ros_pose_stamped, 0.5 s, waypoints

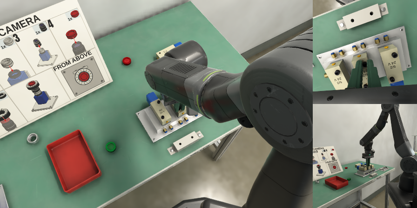R 390 260 907, 0 0 -100, -51 86 0, 8. Base. Camera 25 233 1594, 46 12 -88, 25 -97 -1
pose: {position: {x: 0.3897, y: 0.2605, z: 0.9075}, orientation: {x: 0.264, y: -0.965, z: -0.001, w: 0.000}}
gripper: {position: 0.0083}
base: {forward: 0.0000, left: 0.0000, turn_left: 0.000}

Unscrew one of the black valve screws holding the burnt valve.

pose: {position: {x: 0.3901, y: 0.2583, z: 0.9083}, orientation: {x: -0.102, y: -0.995, z: 0.003, w: 0.000}}
gripper: {position: 0.0157}
base: {forward: -0.0001, left: 0.0000, turn_left: 0.000}
